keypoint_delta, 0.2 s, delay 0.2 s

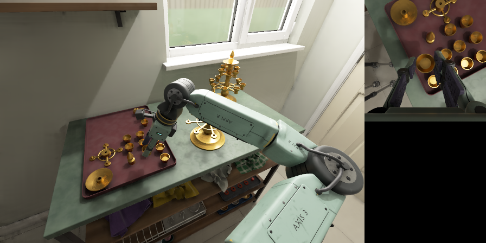R -122 405 367, -47 88 2, 4 0 100, 35. Base. Camera 520, 0 62 79, 100 0 0

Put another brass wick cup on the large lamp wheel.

R531489501495500525508500509 B500500500
